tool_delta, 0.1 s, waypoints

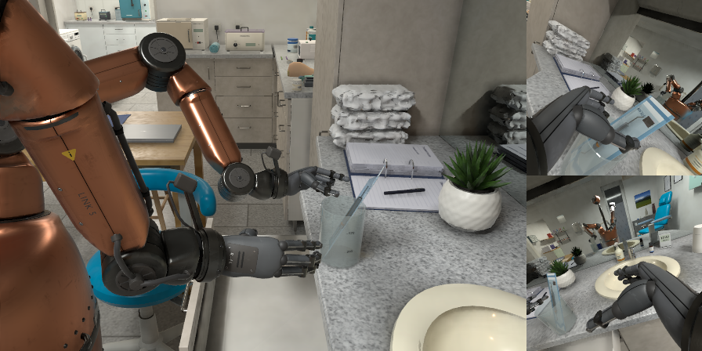R 29 333 506, 42 37 83, 89 -2 -45, 81, tips 13 -10 103, 18 89 104, 3 89 105, -11 90 102. L 160 381 788, 90 13 -41, -41 -3 -91, 50, tips 14 4 104, 12 -82 106, 5 -37 62, -8 -34 58. Camera 782, 0 41 91, 100 0 0

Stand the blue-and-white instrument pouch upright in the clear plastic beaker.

R500500500 L515519451500502500502t499501501i501499500m500500500r500500498
